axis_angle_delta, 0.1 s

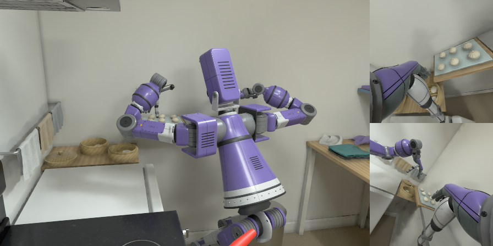R 349 -199 295, 32 35 -88, 59 65 47, 96, tips 15 -12 123, 21 106 124, 4 106 125, -13 107 122. L 480 205 281, 0 0 -100, -100 0 0, 96, tips 15 12 123, 21 -106 124, 4 -106 125, -13 -107 122. Base. Camera -993 916 724, 81 -51 -29, -53 -85 2

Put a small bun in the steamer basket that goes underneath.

right position: 0.4 0.1 -0.1; rotation: -0.23 0.97 0.06 0.2
left position: 0.4 0.1 -0.2; rotation: -0.20 0.98 0.03 0.2
base: 3.4 0.6 0.0
